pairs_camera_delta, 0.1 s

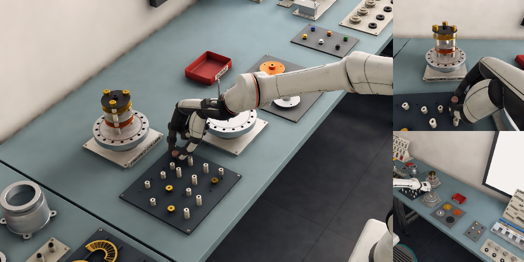R -51 50 1558, -38 84 37, -53 -53 65, 9, tips 21 45 177, 22 89 178, 9 62 105, -14 57 94, -30 55 85. Base. Camera 1079, -5 -75 -66

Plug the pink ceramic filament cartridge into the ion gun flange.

position x=+0 y=+3 z=+1 rotation rx=-0.2 ry=+0.1 rz=+0.2 grip=-5 thumb thumb_x=+0 thumb_y=+4 thumb_z=+0 index index_x=+0 index_y=-4 index_z=+0 middle middle_x=-1 middle_y=+0 middle_z=+0 ring ring_x=+0 ring_y=+0 ring_z=+0 little little_x=+0 little_y=+0 little_z=+1 | base forward=+0 left=+0 turn_left=+0.0
